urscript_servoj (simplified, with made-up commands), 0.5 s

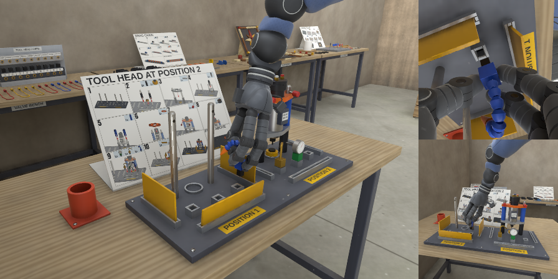R joints 105 38 -122 106 -47 19 -8, 724 -110 905, -11 37 -92, -96 18 19, 7, tips 0 -16 176, 15 19 178, -15 8 175. Torso joints 712. Base. Camera 180 291 1213, 80 -48 -36, -51 -86 0
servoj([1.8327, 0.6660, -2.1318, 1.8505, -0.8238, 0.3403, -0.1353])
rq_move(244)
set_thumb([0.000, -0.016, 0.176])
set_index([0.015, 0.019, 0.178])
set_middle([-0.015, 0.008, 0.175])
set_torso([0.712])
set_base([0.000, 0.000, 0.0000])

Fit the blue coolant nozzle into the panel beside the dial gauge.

servoj([1.9853, 0.8542, -2.1769, 1.9515, -0.9199, 0.4260, -0.2251])
rq_move(255)
set_thumb([0.000, -0.009, 0.173])
set_index([0.015, 0.007, 0.174])
set_base([0.000, 0.000, 0.0002])
